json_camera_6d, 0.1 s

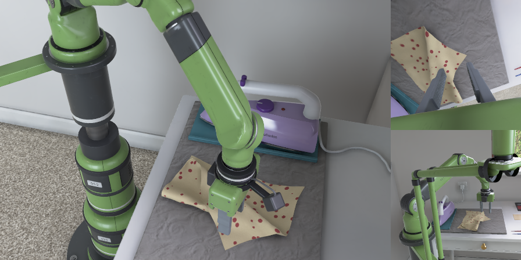R 66 167 827, 0 71 70, -47 62 -63, 46. Camera 769, 0 -71 -70
{"arm": {"position": [0.066, 0.167, 0.827], "rotation": [0.881, 0.332, -0.336, -0.472, 0.618, -0.629], "gripper": 0.046}}

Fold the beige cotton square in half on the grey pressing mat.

{"arm": {"position": [0.069, 0.185, 0.842], "rotation": [0.906, 0.293, -0.304, -0.423, 0.637, -0.645], "gripper": 0.046}}
